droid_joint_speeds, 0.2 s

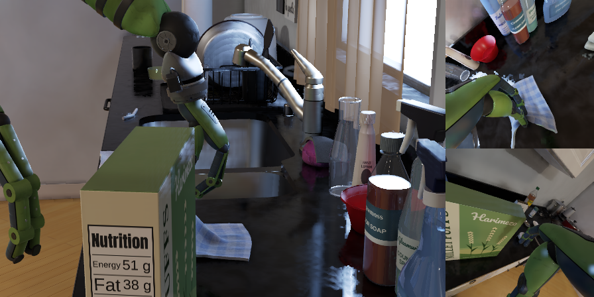R joints -42 19 -5 97 -46 52 57, 571 3 1168, 0 0 -100, 100 0 0, 118, tips 15 -28 141, 23 110 144, 6 110 144. L joints 24 -8 -12 121 -27 45 20, 345 517 1013, -31 -27 -91, -68 -60 42, 3, tips 14 -33 146, 23 -49 143, 6 -53 144. Torso joints 430. Camera 1127 -334 1408, -61 75 -27, 78 63 0

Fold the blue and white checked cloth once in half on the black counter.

[0.00, 0.00, 0.00, 0.00, 0.00, 0.00, 0.00, 0.00, 0.000, 0.000, 0.000, 0.000, 0.000, 0.000, 0.000, 0.000, 0.000, 0.05, 0.53, -0.10, -0.54, 0.32, 0.29, -0.36, 1.00, 0.000, 0.000, 0.000, 0.000, 0.000, 0.000, 0.000, 0.000, 0.000, 0.000]
